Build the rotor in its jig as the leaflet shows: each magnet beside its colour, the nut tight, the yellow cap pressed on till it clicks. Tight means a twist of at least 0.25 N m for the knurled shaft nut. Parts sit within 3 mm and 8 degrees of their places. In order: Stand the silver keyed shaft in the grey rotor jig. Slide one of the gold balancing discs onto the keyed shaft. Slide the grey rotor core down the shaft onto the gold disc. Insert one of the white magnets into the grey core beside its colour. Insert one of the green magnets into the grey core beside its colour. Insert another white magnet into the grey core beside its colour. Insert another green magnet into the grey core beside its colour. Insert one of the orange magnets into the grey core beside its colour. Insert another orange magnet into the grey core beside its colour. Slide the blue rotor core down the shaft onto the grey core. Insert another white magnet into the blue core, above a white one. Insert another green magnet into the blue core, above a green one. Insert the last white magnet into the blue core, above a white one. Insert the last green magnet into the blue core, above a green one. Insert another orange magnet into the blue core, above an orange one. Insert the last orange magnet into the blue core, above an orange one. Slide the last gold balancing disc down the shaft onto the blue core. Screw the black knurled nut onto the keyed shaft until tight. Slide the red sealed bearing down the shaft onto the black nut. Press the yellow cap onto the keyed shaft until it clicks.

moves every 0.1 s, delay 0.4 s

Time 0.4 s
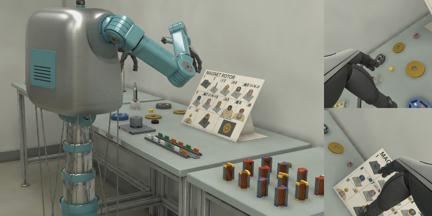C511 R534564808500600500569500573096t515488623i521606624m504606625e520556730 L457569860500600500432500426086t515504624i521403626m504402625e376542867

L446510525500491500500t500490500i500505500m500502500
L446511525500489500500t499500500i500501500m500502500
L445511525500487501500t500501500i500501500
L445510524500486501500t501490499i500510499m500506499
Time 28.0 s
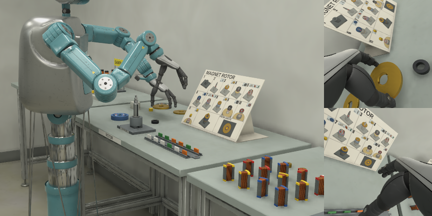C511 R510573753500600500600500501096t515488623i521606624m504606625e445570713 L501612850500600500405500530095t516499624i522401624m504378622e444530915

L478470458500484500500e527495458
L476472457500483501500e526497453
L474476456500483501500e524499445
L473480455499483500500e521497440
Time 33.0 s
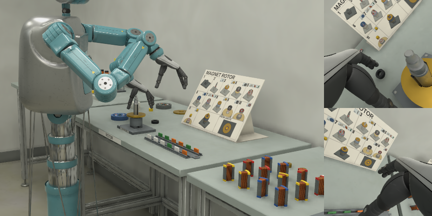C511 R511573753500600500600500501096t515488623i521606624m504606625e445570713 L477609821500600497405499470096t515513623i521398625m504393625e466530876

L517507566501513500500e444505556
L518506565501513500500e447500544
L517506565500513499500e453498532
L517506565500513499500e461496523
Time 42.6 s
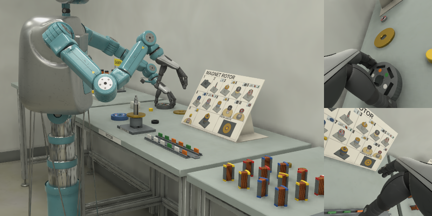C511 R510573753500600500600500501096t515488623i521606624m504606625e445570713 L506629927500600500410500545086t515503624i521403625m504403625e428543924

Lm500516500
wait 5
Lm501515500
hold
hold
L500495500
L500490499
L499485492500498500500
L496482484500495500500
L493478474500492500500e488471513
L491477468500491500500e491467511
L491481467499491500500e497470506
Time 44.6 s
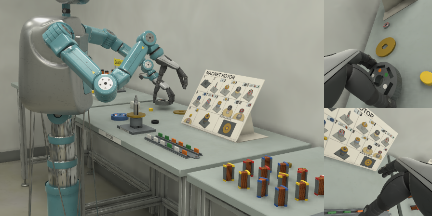C511 R511573753500600500600500501096t515488623i521606624m504606625e445570713 L504620917500600501407500536085t515503624i522403625m504403626e423531929

L491481464500490500500
L491479462500490499500
L490479459500490499500
L489479458500490500500
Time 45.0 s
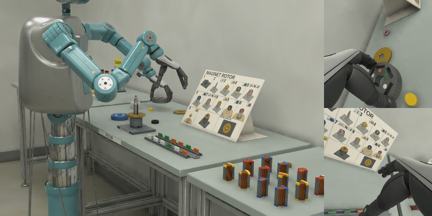C511 R511573753500600500600500501096t515488623i521606624m504606625e445570713 L500615905499600500403500526085t515503624i522403625m504403626e422525930

L489480458499490500500
L489481458499490500500
L489481458500490500500
L489481457500490500500e530498484
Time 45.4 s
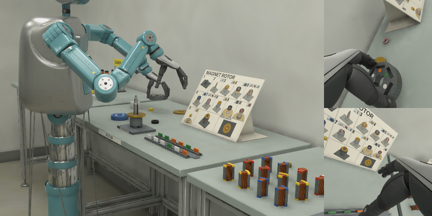C511 R511573753500600500600500501096t515488623i521606624m504606625e445570713 L496608889500600500401500512085t515503624i522403625m504403626e419527931

L488482457500491500500e533498480
L489482457500491500500e536499475
L489482457500491501500e537500472
L489483457500490501500e539500466
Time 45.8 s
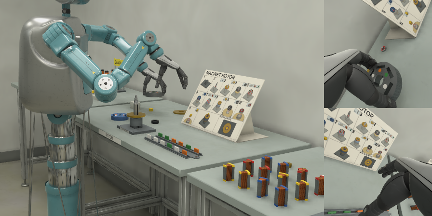C511 R511573753500600500600500501096t515488623i521606624m504606625e445570713 L491601872500600500400500497085t515503624i522403625m504403626e426527928

L489484457500490500500e539498460
L489484456500490500500e538495455
L489485456500490500500e535495450
L489486456500490500500e530500448
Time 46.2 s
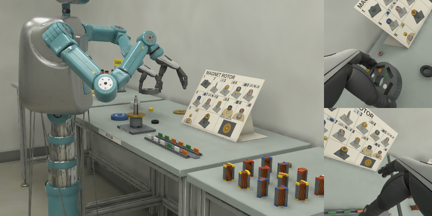C511 R511573753500600500600500501096t515488623i521606624m504606625e445570713 L486594854500600499402500483085t515503624i522403625m504403626e441527918

L490487456500490500500e527491445
L490488456500490501500e523477441
L490489455500489500500e517476438
L489491455500489500500e511483441
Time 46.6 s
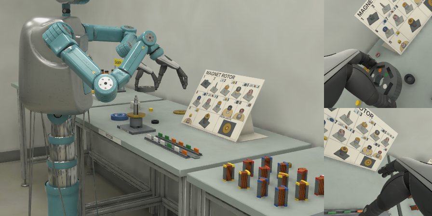C511 R511573753500600500600500501096t515488623i521606624m504606625e445570713 L481588836500600499405500468085t515503624i522403625m504403626e457526900

L489493457500489500500e505487442
L492495462500490500500e502499453
L494496468499492500500e499510463
L494500476499494500500e498518473
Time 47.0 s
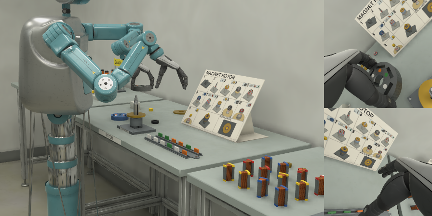C511 R511573753500600500600500501096t515488623i521606624m504606625e445569713 L476584815500600499412500452085t515503624i522403625m504403626e467519869

L496500484500496500500e498516483
L498500493500498500500
hold
hold
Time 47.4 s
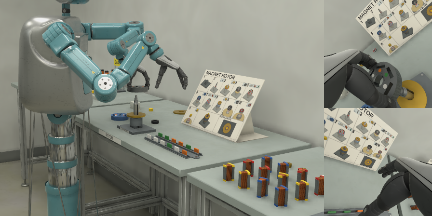C511 R511573753500600500600500501096t515488623i521606624m504606625e445570713 L473583799500600499420500440085t515503624i522403625m504403626e467522853

hold
L498506499502499501500
L497514499503499502500
L498520499502499502500e498519495
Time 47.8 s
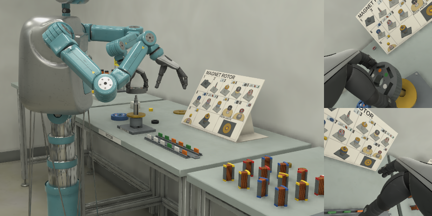C511 R511573753500600500600500501096t515488623i521606624m504606625e445570713 L472584796500600499422500438085t515503624i522403625m504403626e467525851

L500520500e497526499
L499518500e497525502
L500514500e496521502
L500511500
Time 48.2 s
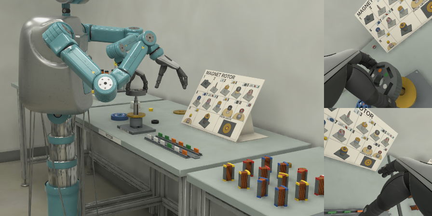C511 R511573753500600500600500501096t515488623i521606624m504606625e445570713 L472588796498600502422500437085t515503624i522403625m504403626e466529849

L500509500
L499508500
L499507500e498511500
L500507500e497513501
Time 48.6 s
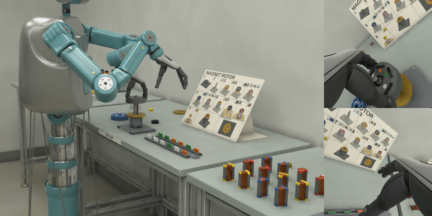C511 R511573753500600500600500501096t515488623i521606624m504606625e445570713 L472596796498600502422500437085t515503624i522403625m504403626e465537849

L500507500500499500500e497512500
L500507500500498500500e497508499
L499508500500498500500e497507498
L500508500500498500500e497507498
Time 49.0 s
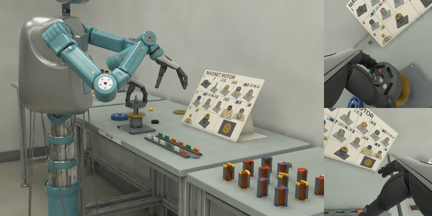C511 R511573753500600500600500501096t515488623i521606624m504606625e445570713 L471601796498600502422500437085t515503624i522403625m504403626e464543850

L500508500500497500500e496510499
L500507500e496511499
L500506500500498500500
L500503500
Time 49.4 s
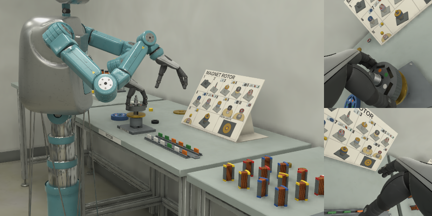C511 R511573753500600500600500501096t515488623i521606624m504606625e445570713 L472605796498600502424500435085t515503624i522403625m504403626e463546849

L500500500
hold
hold
hold
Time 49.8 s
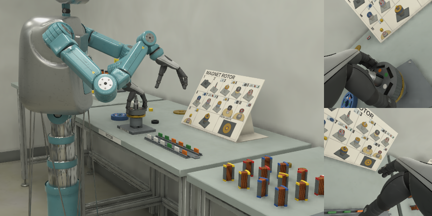C511 R511573753500600500600500501096t515488623i521606624m504606625e445570713 L471609796497600502426499433085t515503624i522403625m504403626e461550849

Ri499500500m500493500
Ri497500500m500467494
Ri495500500m501444473
Ri495500500m502449457
Rm502472460
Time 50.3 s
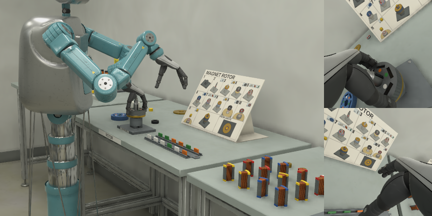C511 R511573753500600500600500501096t515488623i521606624m504606625e445570713 L472609796497600502426500432085t515503624i522403625m504403626e461550849

Rm501491477
hold
Rm500499495
Rm500500496
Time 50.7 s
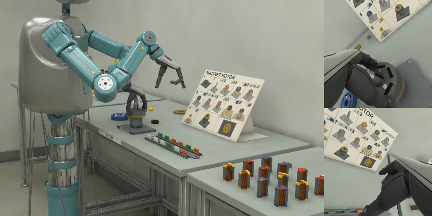C511 R511573753500600500600500501073t515488623i516605624m505547592e445570713 L472609796497600502426500433085t515503624i522403625m504403626e461550849

hold
hold
hold
Rt500503501i500492502 L500501500t501470500i499519501m500512500
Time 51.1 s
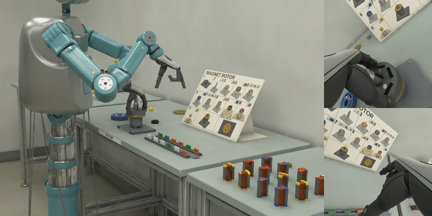C511 R511573753500600500600500501072t515488623i515605624m506543576e445570713 L472609796497600502426500433085t515503624i522403625m504403626e461550849

Rt500508502i500486502 Lt500490501i500506501m500504500
Rt500511501i500484501 Lt500501500i500499500m500499500
R500501500500501500500t500511501i500488500 Lt500501500i500499500m500499500
R496508500500505500500t500510500i500490500 Lt500501500i500498500m500498500
R492516500500511500500t500510500i500489500 L499498500t500501500i500498500m500498500
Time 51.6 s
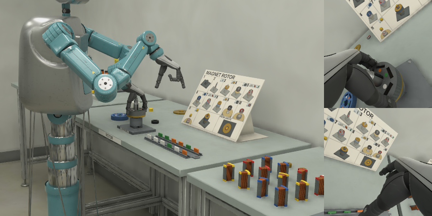C511 R510573753500600500600500501068t515489623i515601625m506543574e445570713 L472610796498600502426500432086t515503624i521403625m504403626e461550849

R486527499500518500500t500510500i500496500 L499489501t500504500i500496500m500494500e504489500
R482536498500524500500t500510500i500496500 L500480504500502500500t500506499i500495499m500494500e508480503
R478544498500529500500t500505500i500499500 L502480518500510500500e512473521
R477547499500532500500t500505500i500490499m500500499 L504487535500518500500e513465541
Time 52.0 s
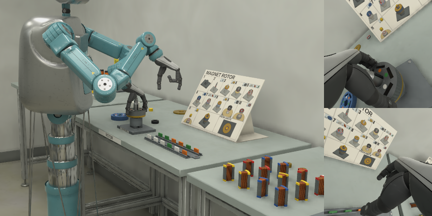C511 R509575753500600500600500496046t515503625i515584626m506543574e444571713 L472610796498600502426500432091t515506624i522400625m504401626e461550849

R476548499499533500500t500499500i500498500m501500500 L506495551499525500500e508465560
R476548499499532500500t500503500 L508500558499528500500e499470573
R477545498500530500500t500506499i500496499 L509505560499528500500e488479580
R480540498500527500500t500503500i500501500e477517524 L511508560500527500500e476484582
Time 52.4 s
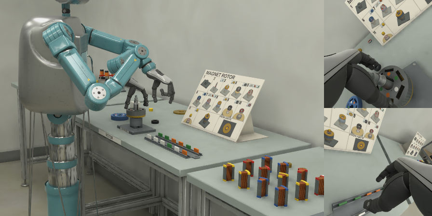C511 R501591752500600501592500460034t515513625i515579626m506543574e436579716 L472603801498600502420500440096t515512623i522395624m504395626e464543852

R485531499499521500500t500501500m499500500e481513521 L512511560500527500500e465485580
R490522500499514500500 L512512559499528500500
R495512499 L510512556499528500500e445494569
R498504499 L510509551499526500500e441502558
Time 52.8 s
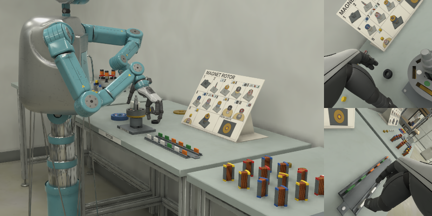C511 R492610751500600501565500424027t515517624i515574625m507543574e426588724 L476604825500600501403500476096t515512623i522395624m504394626e464531881

R500500500500500500500 L508506542499520500500e450504541
L507503530499514500500e465502525
L504501516500507500500
hold
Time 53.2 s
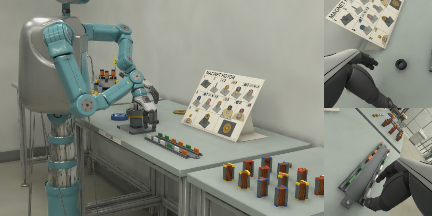C511 R488618751500600500551500414029t515516625i515577625m506543574e420592730 L481608849500600501401500516096t515512623i522395624m504394626e446526913

L500500500500500500500
hold
hold
hold
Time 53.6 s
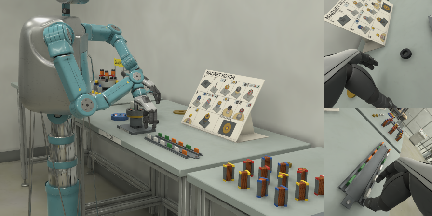C511 R488618751500600500551500414029t515516625i515577625m506543574e420592730 L483609860500600500405500533096t515512623i522395624m504394626e431527926

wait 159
R499509498t500503500i500498500
R498517497500499501500t500505500i500495500
R498518498t500505500
R500514499t500505500i500495500
R500509500t500505500i500495500
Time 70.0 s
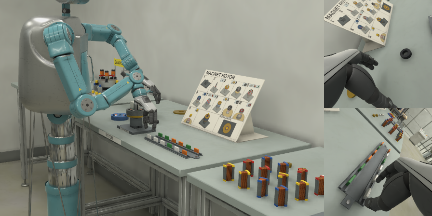C511 R488618751500600500551500414029t515516625i515577625m506543574e420592730 L483609859500600500405500533096t515512623i522395624m504394626e431527926

Rt500505500i500495500
Rt500505500i500495500
Rt500505500i500495500
Rt500505500i500495500
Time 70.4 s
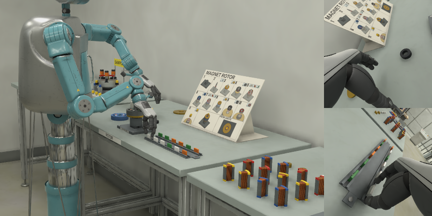C511 R488625750499600500552500415020t515522625i516572626m506543574e417593730 L483609859500600500405500533096t515512623i522395624m504394626e431527926

Rt499503500i499499500
Rt500504499i500495499
R500499500t500509497i501491497m500500497
R500493501t501512496i502487496
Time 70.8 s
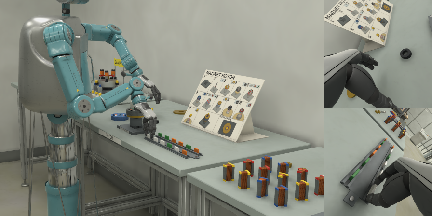C511 R488626750499600500552500415013t516527625i516567626m506543574e417593730 L483609859500600500405500533096t515512623i522395624m504394626e431527926

R500486504500499500500m500500497
R497482516500495500500t501513497m500500497
R493483528500491500500m500500497
R492485531500491500500i501488497m500500497
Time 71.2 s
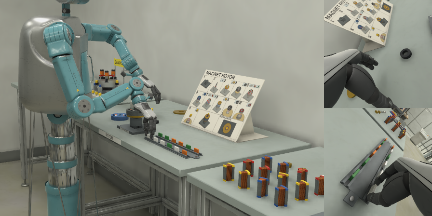C511 R488626750499600500552500415011t515529625i515565626m506543574e417593730 L483609859500600500405500532096t515512623i522395624m504394626e431527926

R494488526500492500500e499502517
R496493514m500500497e497502513
R498497505e497501506
Rm500500497
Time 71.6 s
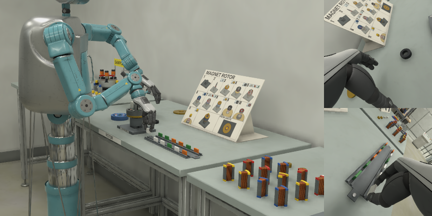C511 R486619757500600500558500418010t515529624i516565625m506544569e419593732 L483609859500600500405500532096t515512623i522395624m504394626e431527926

hold
Rm500501498
hold
R500499500500499500500 L500498500
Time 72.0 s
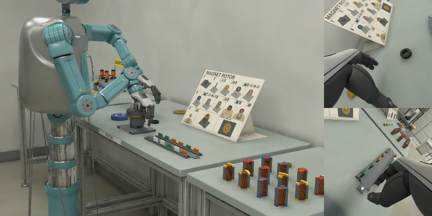C511 R485616764500600500563500423010t515529624i515565626m506544566e418593737 L483609860500600500405500532096t515512623i522395624m504394626e431527926

R500494500e500494499 L500493500e491506503
R501486500e499485500 L500485500e485507504
R500478500e499478501 L499479501e484501503
R499473500e500476501 L500473501e486495502
R500472500e501476501 L500473500e488492501
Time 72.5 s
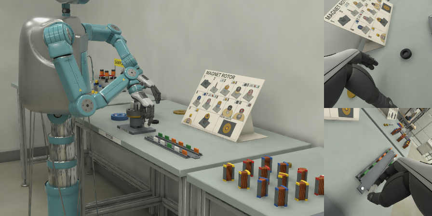C511 R485615764500600500564500423011t515529624i515565626m506545564e418593737 L483609859500600500405500533096t515512623i522395624m504394626e431526926

R501476500e500477501 L500477500e491490500
R500479500e499478500 L500480500e493489499
R500480500e499478500 L500480500e493490499
R500480500e499478500 L500479500e493490499
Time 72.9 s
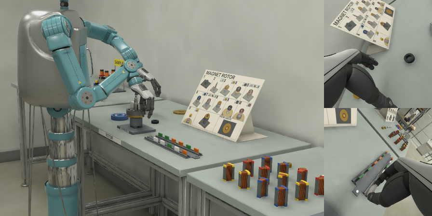C511 R484605764500600500564500423011t515529624i515565626m506545564e418585737 L483599860500600500405500532096t515512623i522395624m504394626e425527927

R500480500e499478500 L500480500e492492498
R500484500e497479500 L500484499e492494497
R500491500e497484500 L500491500e493500497
L500498500e495504498
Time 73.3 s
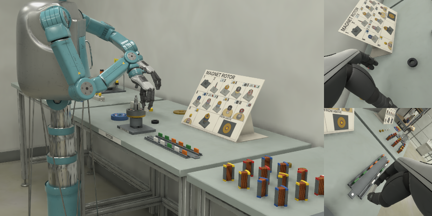C511 R485596764500600500564500423011t515529624i515565626m506545564e418575737 L483590860500600500405500532096t515512623i522395624m504394626e422523927

Le498504499
hold
hold
L500499500
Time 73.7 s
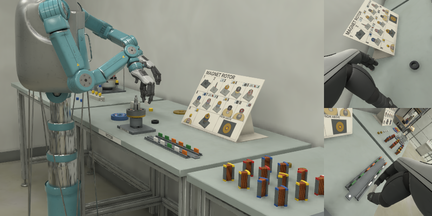C511 R485591764500600500564500423011t515529624i515565626m506545564e417567737 L483584860500600500405500532096t515512623i522395624m504394626e418520926

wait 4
R498500510500498500500
R498500522500494500500
R501502537500491500500
R503504548500488500500
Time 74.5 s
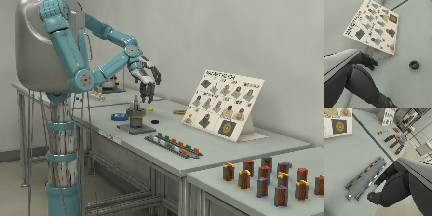C511 R485591764500600500564500423011t515529624i515565626m506545564e417567737 L483584860500600500405500532096t515512623i522395624m504394626e418521926

R501507555500484500500e509495522
R496509556501481500500e512494514
R487511551501481500500e511495506
R479513543501484500500e505497504
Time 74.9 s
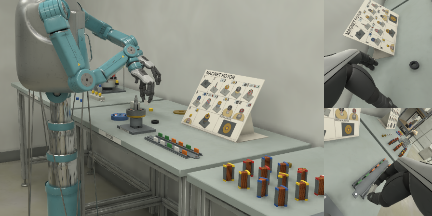C511 R485592775500600500571500429011t515529624i515565626m506545564e419566745 L483584860500600500405500532096t515512623i522395624m504394626e418521926

R477513530501489500500e498501503
R481512517e497502500
R489508507501498500500e498501498
hold
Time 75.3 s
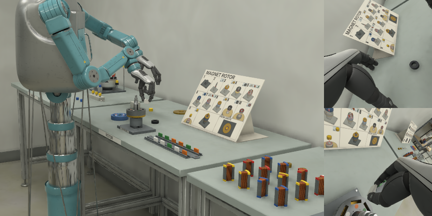C511 R483595795500600499585500447010t515529624i515565626m506545564e422564749 L483585860500600500405500532096t515512623i522395624m504394626e418521926

hold
hold
hold
hold
